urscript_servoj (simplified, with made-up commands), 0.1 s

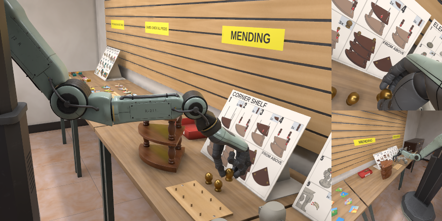R joints 98 28 65 3 -56 -5, 12 -684 97, 0 0 -100, -7 -100 0, 20, tips 19 36 149, 31 74 150, 8 77 150, -13 52 67. Torso joints 736. Base. Camera -854 -305 576, 94 -19 -29, -20 -98 0
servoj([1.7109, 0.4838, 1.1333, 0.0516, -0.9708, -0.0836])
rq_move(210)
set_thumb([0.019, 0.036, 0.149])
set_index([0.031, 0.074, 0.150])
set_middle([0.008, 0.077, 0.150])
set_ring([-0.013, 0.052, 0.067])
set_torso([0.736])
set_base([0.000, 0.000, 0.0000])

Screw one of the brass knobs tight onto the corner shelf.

servoj([1.7110, 0.4825, 1.1393, 0.0514, -0.9740, -0.0834])
rq_move(244)
set_thumb([0.020, 0.044, 0.147])
set_index([0.030, 0.070, 0.149])
set_middle([0.008, 0.073, 0.149])
set_ring([-0.013, 0.051, 0.069])
